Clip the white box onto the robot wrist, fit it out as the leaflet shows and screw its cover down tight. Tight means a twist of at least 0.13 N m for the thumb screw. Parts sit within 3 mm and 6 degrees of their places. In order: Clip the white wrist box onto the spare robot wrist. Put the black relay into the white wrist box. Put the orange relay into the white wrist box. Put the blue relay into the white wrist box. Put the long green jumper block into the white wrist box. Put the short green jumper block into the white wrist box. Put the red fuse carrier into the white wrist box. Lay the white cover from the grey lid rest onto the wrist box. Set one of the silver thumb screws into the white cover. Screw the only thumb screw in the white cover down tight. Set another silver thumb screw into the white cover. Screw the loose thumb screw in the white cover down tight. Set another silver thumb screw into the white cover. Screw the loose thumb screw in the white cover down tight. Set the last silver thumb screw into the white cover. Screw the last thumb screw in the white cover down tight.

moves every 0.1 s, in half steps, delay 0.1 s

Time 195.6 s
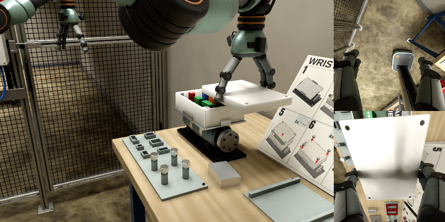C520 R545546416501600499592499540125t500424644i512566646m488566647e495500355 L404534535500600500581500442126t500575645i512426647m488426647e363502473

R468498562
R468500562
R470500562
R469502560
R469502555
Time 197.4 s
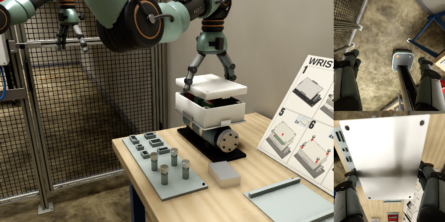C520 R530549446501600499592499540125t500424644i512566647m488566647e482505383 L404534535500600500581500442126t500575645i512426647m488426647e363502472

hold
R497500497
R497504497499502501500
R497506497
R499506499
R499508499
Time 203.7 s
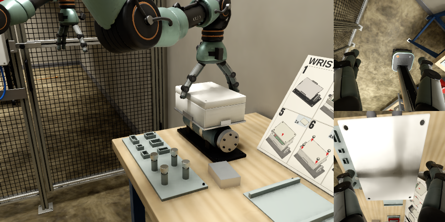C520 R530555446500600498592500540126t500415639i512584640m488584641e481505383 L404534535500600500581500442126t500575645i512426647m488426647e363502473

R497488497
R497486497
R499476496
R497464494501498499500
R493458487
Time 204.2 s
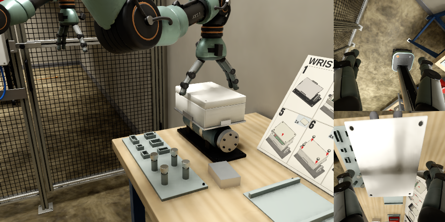C520 R530551445501600499592500540126t500415639i512584640m488584641e481505382 L404534535500600500581500442126t500575645i512426647m488426647e363502473

R488466473
R484476463
R480482453
R477486447
R477488447
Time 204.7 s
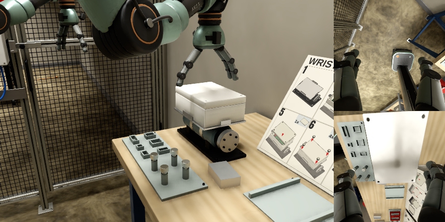C520 R526544438501600499591499540126t500415639i512584640m488584641e481507375 L404534535500600500581500442126t500575645i512426647m488426647e363502473

R478490454
R485494470
R492496483
hold
hold
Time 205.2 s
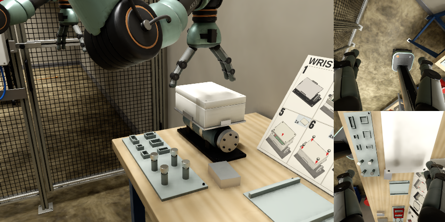C520 R522542428501600499592499540126t500415639i512584640m488584641e481508363 L404534535500600500581500442126t500575645i512426647m488426647e363502473

hold
hold
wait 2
Rt500501501i500499501m500499500
Rt500504503i500496503m500496502
Rt500508505i500492505m500493504
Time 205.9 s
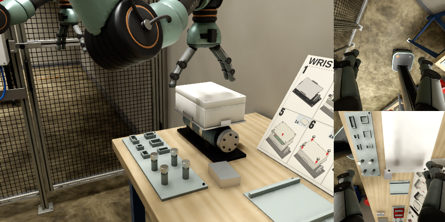C520 R522542428501600499591500540126t500415639i512584641m488584641e481508363 L404534535500600500581500442126t500575645i512426647m488426647e363502473

Rt500509505i500491505m500491505
Rt500507504i500493504m500493504
hold
Ri500498501
hold
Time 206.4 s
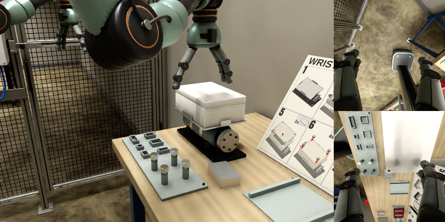C520 R522542428501600499591500540126t500425646i512574647m488574646e481508363 L404534535500600500581500442126t500575645i512426647m488426647e363502473

Rt500503500i500497500m500497500
R494500494t500511500i500489500m500488500
R489502488t500512500i500488500m500488500
R479502478t500510500i500489500m500488500
R471504467t500507500i500489500m500488500
R460508455t500506500i500489500m500488500
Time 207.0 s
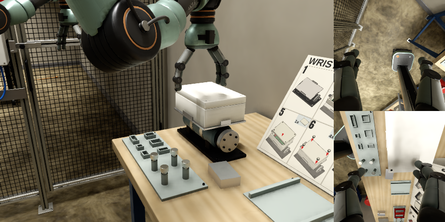C520 R519543425501600499591499540105t500438646i512561647m488560647e479509357 L404534535500600500581500442126t500575645i512426647m488426647e363502473

R451510452t500506500i500489500m500488500
R451514452t500506500i500489500m500488500
R454522455t500507500i500489500m500488500
R463536461t500508500i500489500m500488500
R472548471t500509500i500489500m500488500
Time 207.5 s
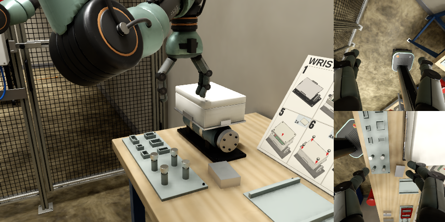C520 R507548412501600499591499540078t500447646i512544647m488542647e472509341 L404534535500600500581500442126t500575645i512426647m488426647e363502473

R479558481t500509500i500488500m500488500
R483564486t500509500i500488500m500488500
R489566488t500509500i500489500m500495500
R495568491t500511500i500494500m500495500
R499562496t500512500i500495500m500497500
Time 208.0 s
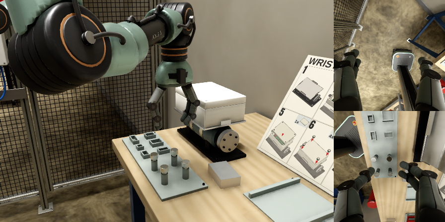C520 R503565408501600499591500540050t500461646i512528647m488527647e463511338 L404534535500600500581500442126t500575645i512426647m488426647e363502473

R499552499t500512500
R500536500t500506498i500494498m500494499
R500522500t500503499i500499499m500499500
R499510499t500502500i500501500
Rm500502500
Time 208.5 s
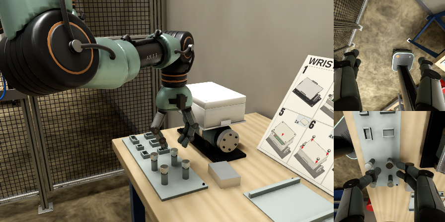C520 R503577408501600499591500540033t500473645i512523646m488523646e460512341 L404534535500600500581500442126t500575645i512426647m488426647e363502473

hold
Rm500501500
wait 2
R500498500
R499498501
hold
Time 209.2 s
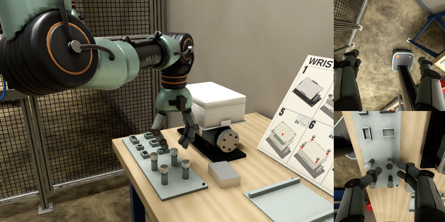C520 R503577408501600499591500540033t500474646i512525647m488524646e460513341 L404534535500600500581500442126t500575645i512426647m488426647e363502473

hold
R499504499
R499512499
R497516500
R497518500
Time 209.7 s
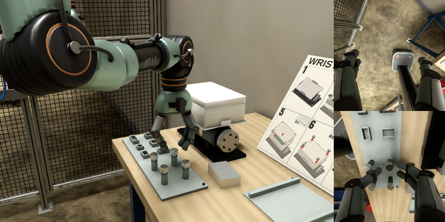C520 R503579408501600499592500540033t500474646i512525647m488524646e459513342 L404534535500600500581500442126t500575645i512426647m488426647e363502473

R497516500
R499510499
R499504499
hold
hold
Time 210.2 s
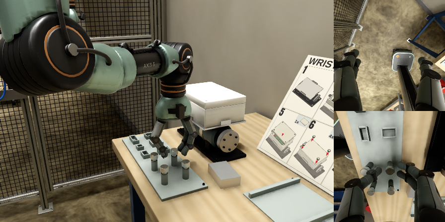C520 R503582408501600499591500540033t500474646i512525647m488524646e458513342 L404534535500600500581500442126t500575645i512426647m488426647e363502473

R499498499
Rt500505500i500496500m500496500
Rt500506500i500495500m500495500
R499500496t500506500i500495500
Rt500506500i500495500m500495500
R499498499t500506500i500495500m500495500
Rt500506500i500495500m500495500
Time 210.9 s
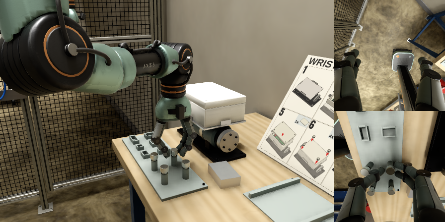C520 R503582408501600499592500540018t500483646i512518647m488518646e458513342 L404534535500600500581500442126t500575645i512426647m488426647e363502473

Rt500506500i500495500m500495500
Rt500503500i500495500m500495500
Rt500500499i500500499m500495500
Rt500507497i500495498m500496498
Rt500514494i500491496m500493497
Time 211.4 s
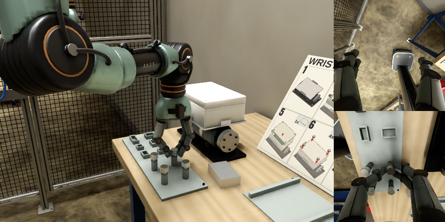C520 R503582408501600499591500540012t500485646i512515647m488513647e458513342 L404534535500600500581500442126t500575645i512426647m488426647e363502473

Rt500517493i500489496m500492496
Rt500512495i500491497m500493497
Ri500490497m500492497
hold
hold
